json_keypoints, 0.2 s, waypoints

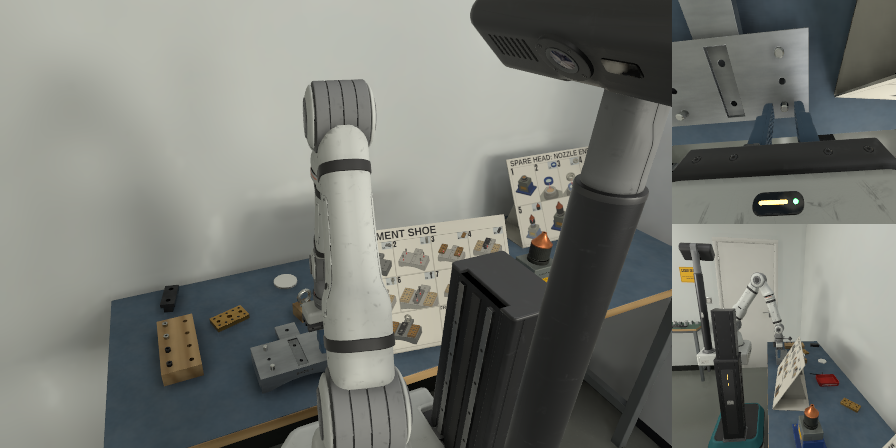R -22 -361 68, 0 0 -100, -100 -1 0, 24. Base. Camera 242 382 806, -31 -82 -47, -93 36 0
{"arm": {"points": [-22.1, -360.5, 187.6, 0.0, -360.6, 67.6, -44.4, -361.1, 67.6]}, "base": [0.0, 0.0, 0.000]}

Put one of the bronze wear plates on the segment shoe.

{"arm": {"points": [-19.5, -368.2, 203.6, 2.6, -368.4, 83.6, -41.8, -368.8, 83.6]}}
